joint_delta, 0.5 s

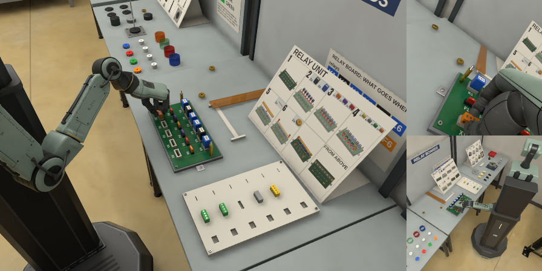R joints -117 6 111 -29 -86 42, -69 497 43, 2 8 -100, 36 93 8, 0, tips 19 44 148, 22 70 149, 8 54 76, -13 52 67. Torso joints 633. Base. Camera 718 96 784, -56 43 -71, 61 79 -1

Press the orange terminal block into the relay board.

R500502502501497498501t500499500i500501500m500499500r500500500 B500500500
